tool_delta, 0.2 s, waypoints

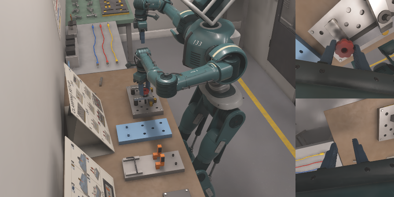R -60 881 1809, 0 100 0, 17 0 -99, 35. L -48 1003 1472, 0 100 0, 63 0 78, 40. Base. Camera 1108, -2 58 81, 100 3 0

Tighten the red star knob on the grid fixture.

R500500500500500500500 L499501500500500535490 B500500500
